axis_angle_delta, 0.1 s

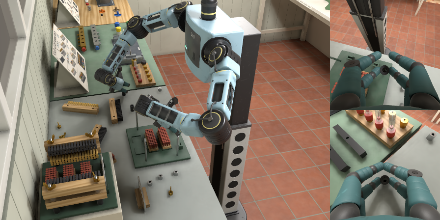R 374 -381 43, -51 -50 -71, -70 71 0, 0, tips 19 -8 127, 19 3 126, -19 14 130, -19 -15 130. L 222 187 181, -68 -17 -71, -24 97 0, 13, tips 19 15 131, 19 -15 131, -19 -16 132, -19 14 131. Base. Camera 564 1303 1115, -20 -78 -59, -97 25 -1

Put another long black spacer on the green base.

right thumb: 0.0 0.4 -0.2; index: 0.0 -0.7 -0.4; middle: 0.0 -1.9 -0.9; ring: 0.0 2.0 -1.0
left position: 0.0 0.0 0.0; thumb: 0.0 0.0 0.0; index: 0.0 0.0 0.0; middle: 0.0 1.2 -0.5; ring: 0.0 -1.1 -0.4
